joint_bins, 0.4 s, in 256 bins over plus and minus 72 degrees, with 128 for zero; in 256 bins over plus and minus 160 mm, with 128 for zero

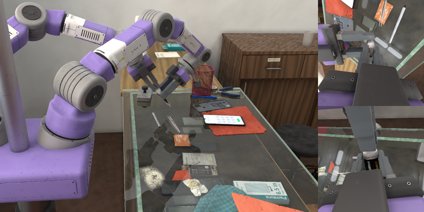R joints 39 46 -17 66 13 102 -159, 325 -442 98, -30 71 -64, 94 32 -9, 34. L joints -36 75 42 73 -63 38 -76, 321 -415 129, 9 -56 -82, -13 81 -57, 12. Torso joints 322. Camera -813 -292 627, 88 -11 -45, -11 -99 3

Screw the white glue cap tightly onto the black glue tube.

126 131 128 124 124 131 128 86 133 133 139 128 114 135 51 26 129
